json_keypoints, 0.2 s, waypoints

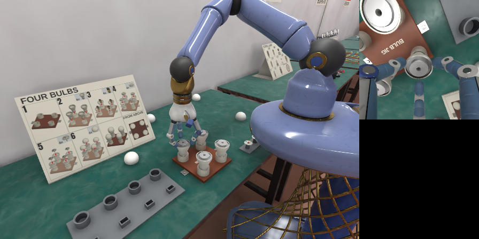R 459 101 99, 0 0 -100, 100 -8 0, 49, tips 0 -33 147, 28 17 147, -28 17 147. Base. Camera 336 671 491, 20 -86 -47, -98 -22 -2
{"arm": {"points": [458.6, 101.1, 218.7, 424.2, 104.0, 98.7, 493.2, 98.3, 98.7], "thumb": [0.0, -32.7, 146.9], "index": [28.2, 16.8, 147.1], "middle": [-27.9, 16.5, 147.0]}, "base": [0.0, 0.0, 0.000]}

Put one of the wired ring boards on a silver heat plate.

{"arm": {"points": [458.5, 100.8, 235.7, 425.5, 103.6, 115.6, 491.7, 98.1, 115.7], "thumb": [0.0, -30.7, 146.9], "index": [27.2, 15.8, 147.1], "middle": [-27.6, 16.3, 146.8]}}
